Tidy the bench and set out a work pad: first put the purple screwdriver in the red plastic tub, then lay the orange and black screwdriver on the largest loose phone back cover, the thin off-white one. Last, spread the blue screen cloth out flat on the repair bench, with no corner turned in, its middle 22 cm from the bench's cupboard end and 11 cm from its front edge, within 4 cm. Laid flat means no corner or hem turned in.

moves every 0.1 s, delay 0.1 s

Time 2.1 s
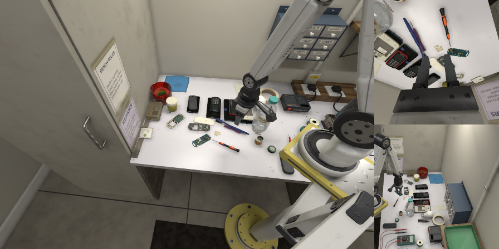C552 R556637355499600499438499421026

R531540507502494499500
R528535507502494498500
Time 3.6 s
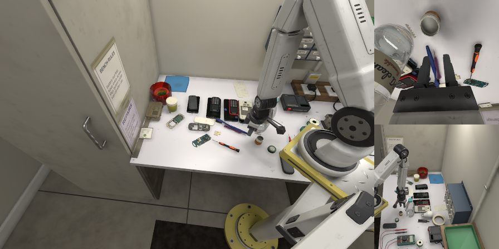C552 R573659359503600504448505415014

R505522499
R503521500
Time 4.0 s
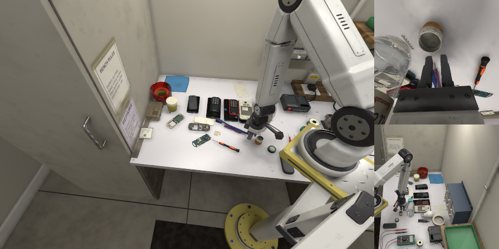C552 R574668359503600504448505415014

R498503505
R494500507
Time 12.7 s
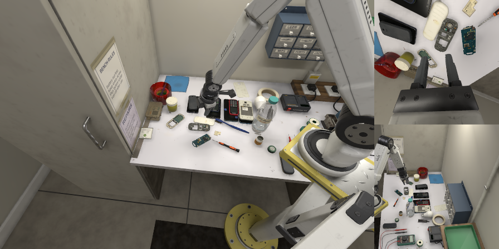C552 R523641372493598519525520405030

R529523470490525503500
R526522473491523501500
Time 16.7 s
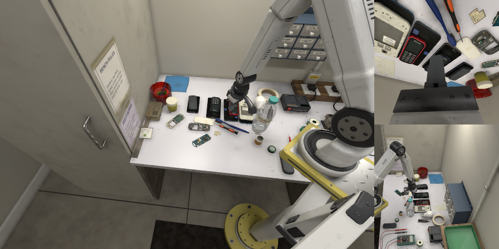C552 R552648386494599511419502441000

R499503495499495499508
R498507489498490498509
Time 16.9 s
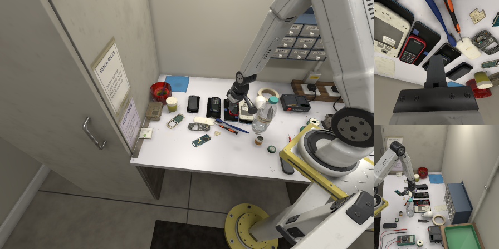C552 R552648386494599511420502440010

R497513482497485497500
R496519478497481496509
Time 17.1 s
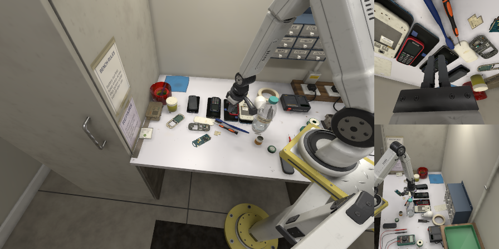C552 R552650383495599509426502433017

R496524478496481496500
R496526481495483497500
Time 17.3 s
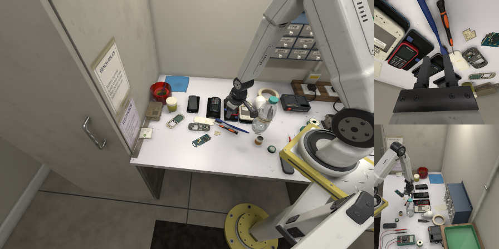C552 R551655378497600506436502423023

R497522487496487498500
R499516492498492498500
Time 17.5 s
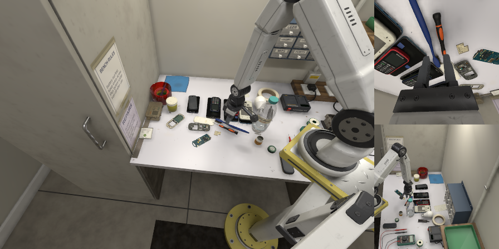C552 R550660374499600502446501416023

R500509496499497499500
hold
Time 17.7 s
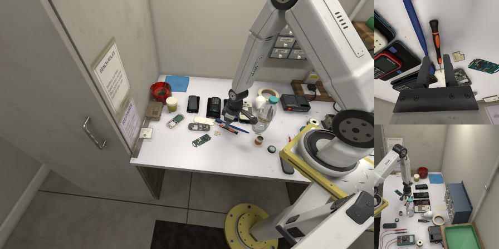C552 R550663373500600500450500414023

hold
hold
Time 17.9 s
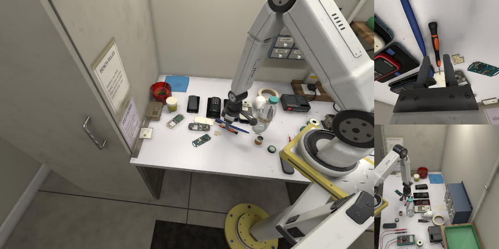C552 R550663373500600500450500414023

R500506500500500500495
R499513500
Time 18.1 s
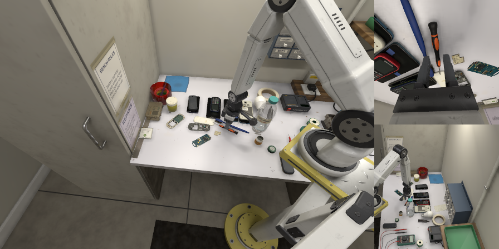C552 R550664373500600500450500414021

R499515500500501500500
R500512500
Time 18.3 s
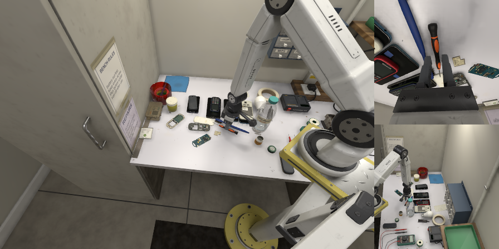C552 R550667373500600500450500414018

R500508500
R500504500
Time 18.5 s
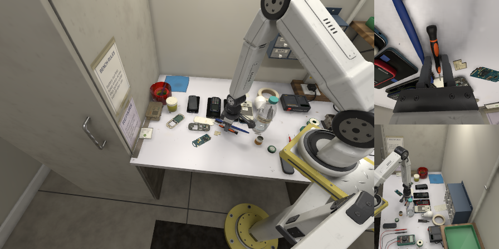C552 R550669372500600500449500414018

hold
hold
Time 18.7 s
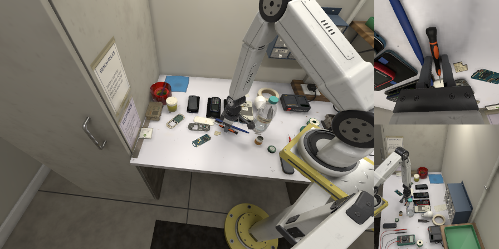C552 R550670373500600500449500414018

R500500500500500500482
hold
hold
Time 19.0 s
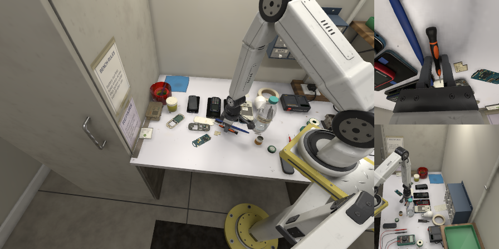C552 R550670373500600500449500414010

hold
hold
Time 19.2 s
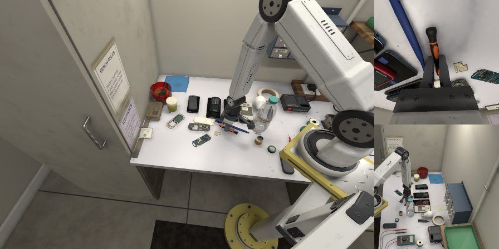C552 R550670373500600500449500414009

hold
R499491501501501500500
R498481504502502501500
R498471511503504502500
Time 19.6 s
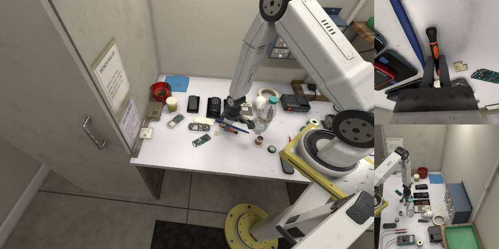C552 R550667373499600501448501415009

R500465520504506503500
R504467532504510503500
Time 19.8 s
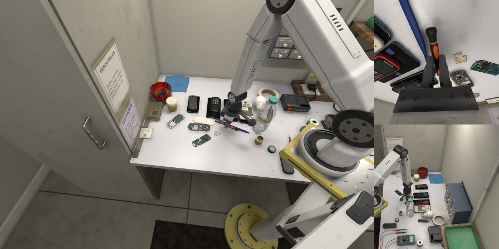C552 R549661376498600504445502416009

R507474542504514503500
R510480550504517503500
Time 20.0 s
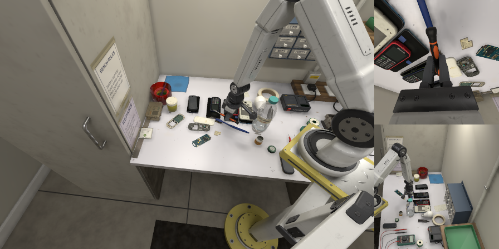C552 R550654384496600507438503421009

R513485554504517503500
R515488555503517502500
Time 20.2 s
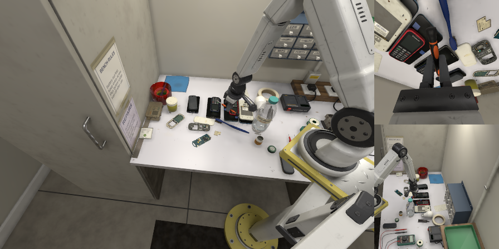C552 R553650395494599510429503430009

R516491554502517502500
R518495551500517501500
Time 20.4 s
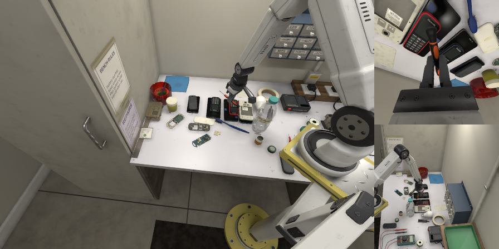C552 R556647406494599513420503440009

R521500547499517501500
R523505542498517500500
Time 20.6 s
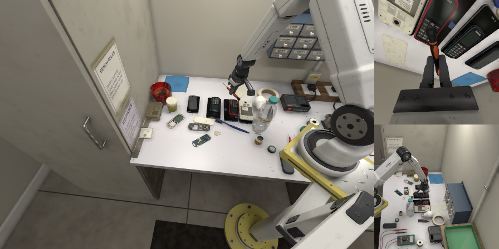C552 R560647417495599513413502450009

R523508538496517500500
R524511533495517500500
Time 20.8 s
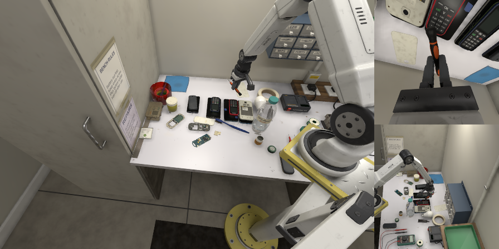C552 R565648426497599511408501462009

R525514530495517500500
R525516527495516499500
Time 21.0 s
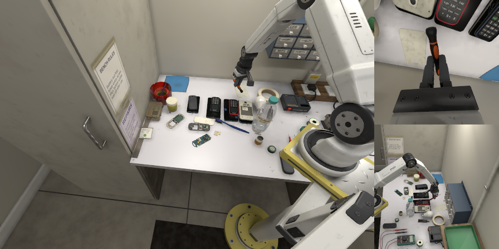C552 R570651433498600508403500474009

R524517523495515499500
R520514518496513499500
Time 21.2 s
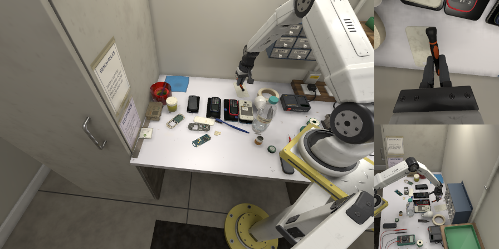C552 R576654439499600504401500485009

R514511513497509499500
R507506506498505500500
